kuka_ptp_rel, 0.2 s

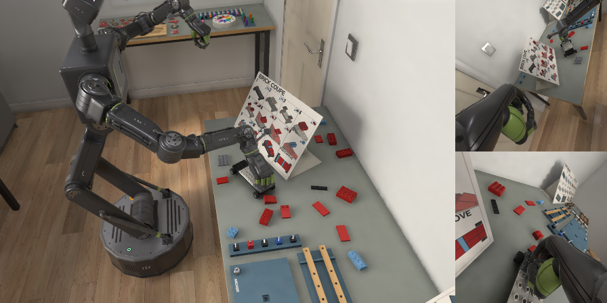R joints 61 34 -74 60 30 -79 98, 612 -366 36, 3 -3 -100, 43 -90 4, 0, tips 17 38 104, 18 59 108, 7 44 74, -10 40 66, -22 39 59. L joints 63 66 -37 113 89 -82 2, 443 270 325, 0 -1 -100, -77 64 -1, 0, tips 17 -42 106, 20 -51 108, 7 -45 64, -10 -42 57, -21 -42 52. Torso joints 467. Base. Camera 389 -1266 1061, 7 73 -68, 99 -14 -5

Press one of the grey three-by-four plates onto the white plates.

R: PTP_REL {A1 -0.35, A2 -0.43, A3 -0.01, A4 -1.01, A5 -0.20, A6 0.77, A7 -0.01}
R: GRIP(3.6)
R: SET_thumb({thumb_x -0.4, thumb_y -1.4, thumb_z 1.1})
L: PTP_REL {A1 0.10, A2 -0.15, A3 -0.06, A4 -0.04, A5 -0.10, A6 -0.10, A7 0.08}
SET_base({forward -0.2, left -0.1, turn_left -0.04})
